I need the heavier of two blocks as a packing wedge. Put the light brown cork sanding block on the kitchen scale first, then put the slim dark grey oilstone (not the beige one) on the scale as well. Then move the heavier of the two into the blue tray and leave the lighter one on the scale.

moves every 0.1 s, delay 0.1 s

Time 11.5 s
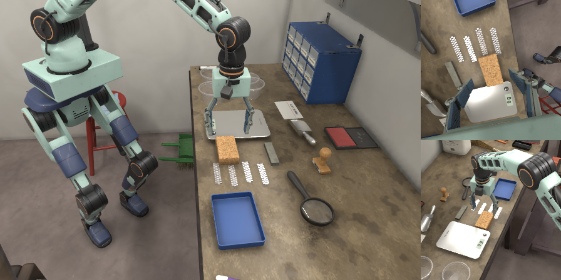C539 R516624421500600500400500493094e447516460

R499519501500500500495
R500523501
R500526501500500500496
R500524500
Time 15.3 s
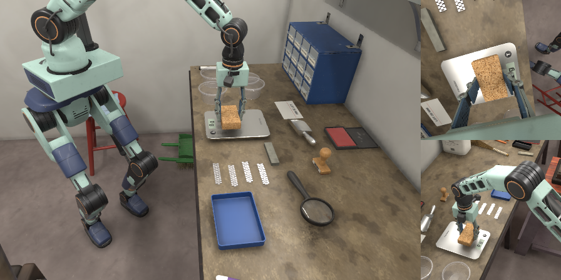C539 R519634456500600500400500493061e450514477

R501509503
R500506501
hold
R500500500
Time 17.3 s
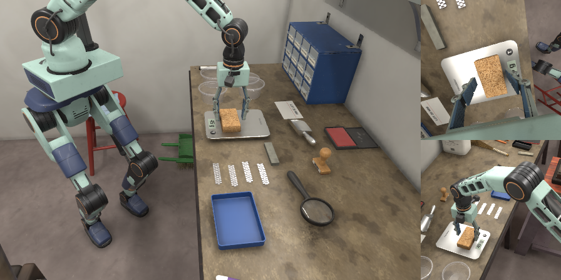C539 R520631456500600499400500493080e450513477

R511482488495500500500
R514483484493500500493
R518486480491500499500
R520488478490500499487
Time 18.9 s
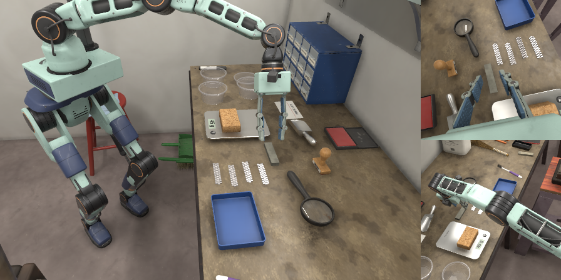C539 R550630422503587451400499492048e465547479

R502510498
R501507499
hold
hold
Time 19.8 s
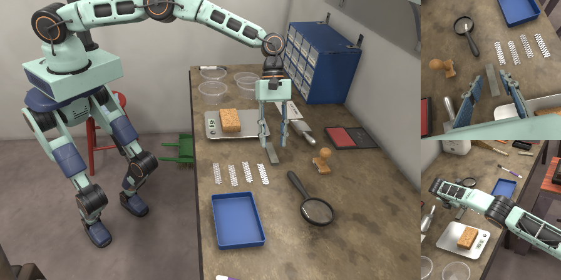C539 R551634421504586450400500492045e466552479

R501512500
R501513500
R500511500
R500506500
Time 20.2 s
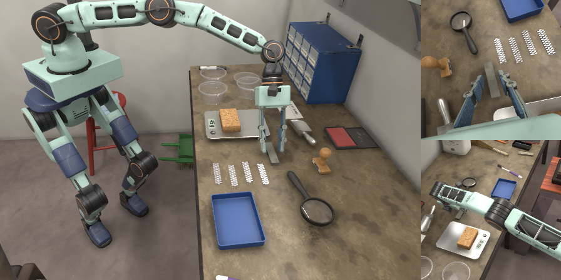C539 R551640421503586450400500493042e467556479

R500503500
R500502500
hold
hold
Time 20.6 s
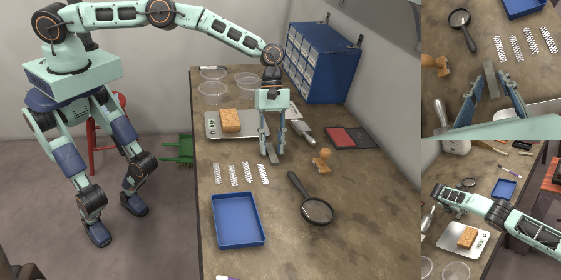C539 R551641421504586450400500492042e467556479

R500500500500500500472
hold
hold
hold
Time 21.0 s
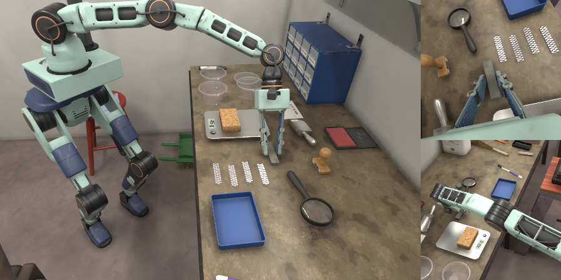C539 R551641421504586450400500492025e467556479

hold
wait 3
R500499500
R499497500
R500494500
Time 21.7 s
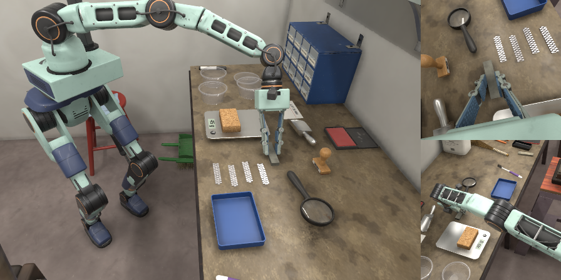C539 R551641421504586450400500492024e467555479

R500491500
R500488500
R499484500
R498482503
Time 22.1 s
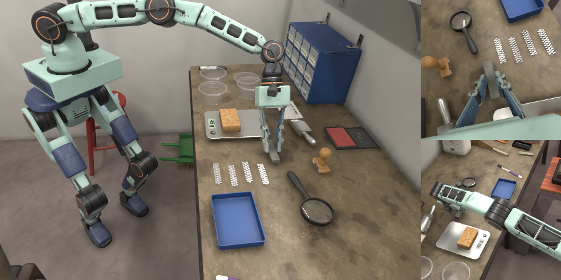C539 R551637421504586450400500492025e466552479

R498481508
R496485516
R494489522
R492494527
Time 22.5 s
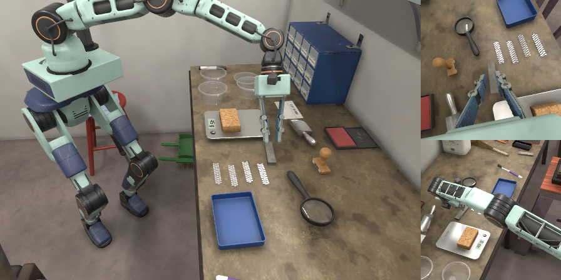C539 R549630426504586450400500492025e465543484

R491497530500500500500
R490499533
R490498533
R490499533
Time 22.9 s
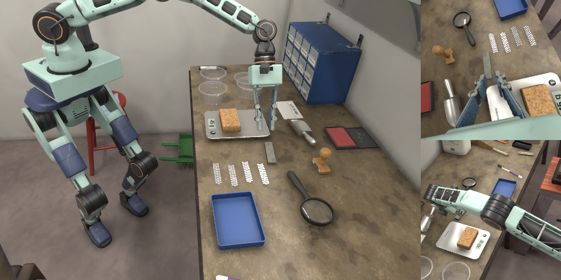C539 R546628439505586450400501492025e462535495

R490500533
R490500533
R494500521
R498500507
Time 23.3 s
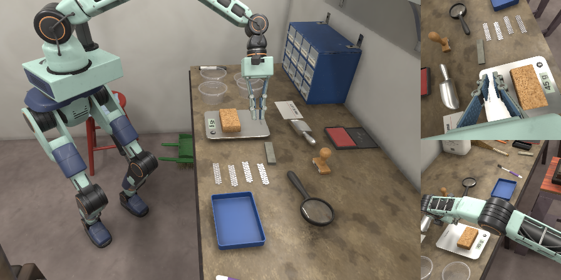C539 R541628453505586450400501492014e459531503

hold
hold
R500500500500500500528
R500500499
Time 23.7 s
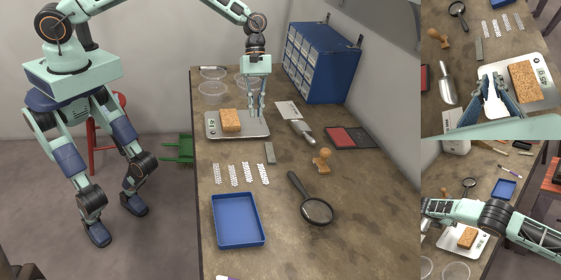C539 R541628454504586450400500492014e459531503

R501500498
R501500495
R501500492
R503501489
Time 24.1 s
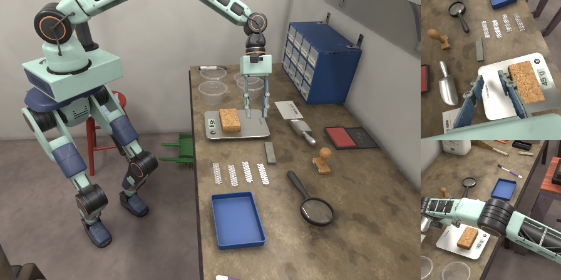C539 R541628452504586450400500492042e460531502

R504502487
R504502485501501500500
R505500482503501499500
R505502480504502499500
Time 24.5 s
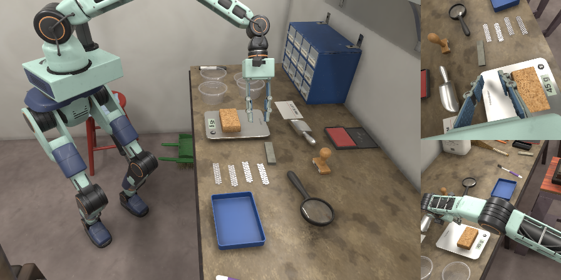C539 R543629446504587450400500493042e461534496

R506503477505502499500
R507503476505502499500
R507501475506503499500
R507502475506503499500
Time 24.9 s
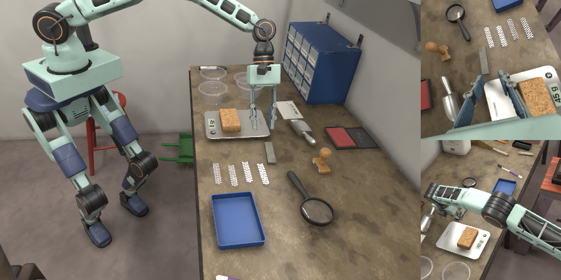C539 R546630436503590457400502496042e463538486

R507504474506502499500
R506506477505502499500
R505508479505502499500
R504512482504502499500
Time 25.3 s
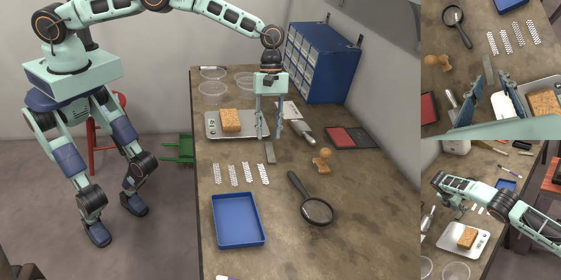C539 R549631426503594465400503501042e465547474

R503515487503502499500
R502516494
R501514498
R501511500500500500500
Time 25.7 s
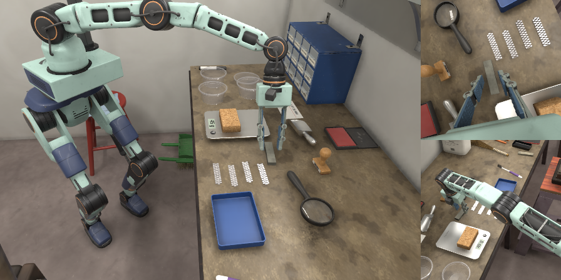C539 R549638421502595468400504503042e465555469

R501509500
R500507500
hold
R500501500
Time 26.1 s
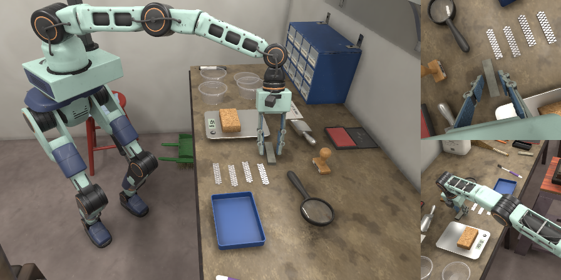C539 R549641421502595469400503503042e465558469

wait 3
R500500500500500500460
R500500500500500500460
R500500500500500500460
hold
hold
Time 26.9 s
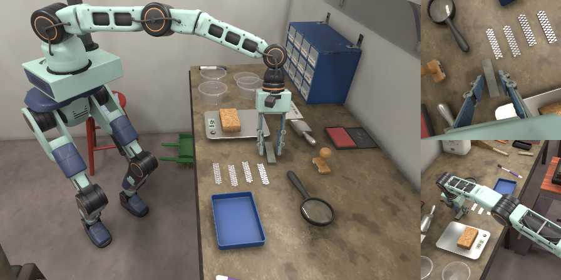C539 R550641421502595468400504503041e465558469

R500500500500500500462
hold
hold
hold
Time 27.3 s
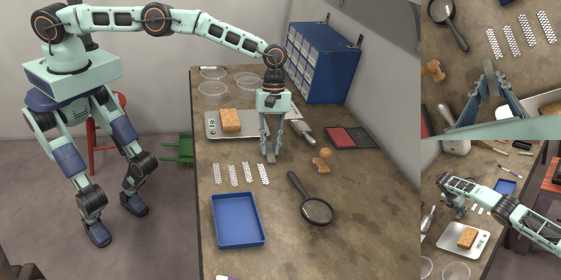C539 R550641421502595469400504503024e465558469

hold
R501498500
R501495500
R500492500
R500490500
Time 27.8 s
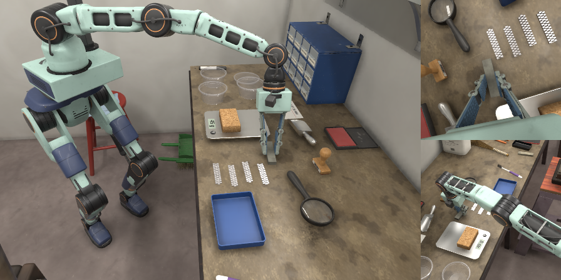C539 R550640421502595469400504503024e465558469

R500490501
R500491500
R500493500
R500495500
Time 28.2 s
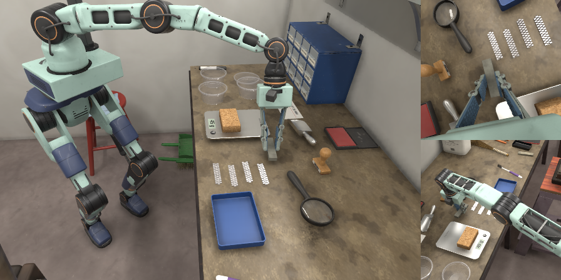C539 R550636421502595468400504503024e465555469

R500497500
hold
R500499500
hold
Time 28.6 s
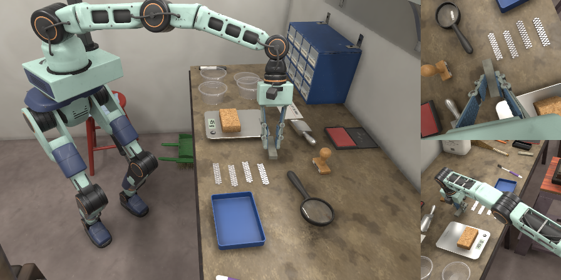C539 R550635421502595468400504503024e465555469

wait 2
R500499500
R500498501
R500496501
R500493502
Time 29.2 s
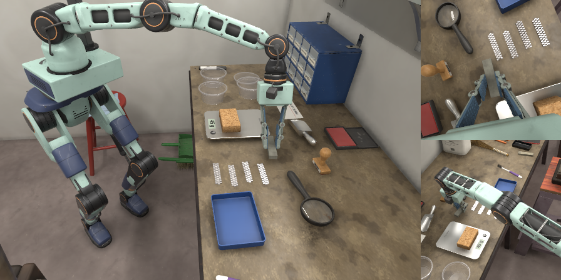C539 R550635422502595469400504503024e465554469

R499492506
R497493510
R496495514
R495496516500499500500
